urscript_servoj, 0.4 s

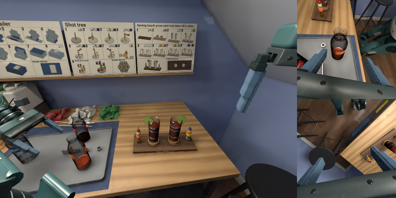R joints 121 29 -72 100 -55 115 -97, 337 -101 406, 0 0 -100, 0 100 0, 110. L joints 104 125 -96 100 132 -100 91, 206 494 184, 23 -70 -67, -95 -31 0, 89. Torso joints 434. Base. Head 26 29. Camera 111 39 510, 79 38 -48, 43 -90 0
servoj([2.1044, 0.5115, -1.2553, 1.7386, -0.9572, 2.0050, -1.6965]) # right
rq_move(0) # right
servoj([1.8070, 2.1730, -1.6676, 1.7368, 2.2957, -1.7374, 1.5804]) # left
rq_move(48) # left
set_torso([0.434])
set_base([0.000, 0.000, 0.0000])
set_head([0.4497, 0.4993])

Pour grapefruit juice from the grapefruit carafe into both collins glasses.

servoj([2.1001, 0.5139, -1.2571, 1.7461, -0.9603, 2.0000, -1.6946]) # right
servoj([1.7836, 2.1977, -1.4955, 1.7349, 2.3568, -1.8689, 1.6649]) # left
set_torso([0.437])
